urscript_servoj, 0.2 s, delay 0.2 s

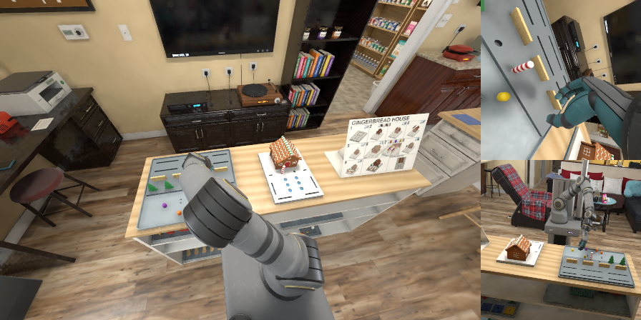R joints -75 36 -46 106 -13 27 35, 476 198 946, -4 -36 -93, 99 13 -9, 32, tips 12 17 105, 20 61 105, 6 62 105. Torso joints 585. Base. Camera 16 146 1554, 64 -11 -76, -17 -98 0
servoj([-1.3075, 0.6317, -0.8092, 1.8489, -0.2233, 0.4788, 0.6035])
rq_move(155)
set_thumb([0.012, 0.017, 0.105])
set_index([0.020, 0.061, 0.105])
set_middle([0.006, 0.062, 0.105])
set_torso([0.585])
set_base([0.000, 0.000, 0.0000])

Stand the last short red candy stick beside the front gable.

servoj([-1.3846, 0.9171, -0.8126, 1.4554, -0.1881, 0.7998, 0.8310])
rq_move(156)
set_thumb([0.013, 0.017, 0.105])
set_base([0.000, 0.000, 0.0001])
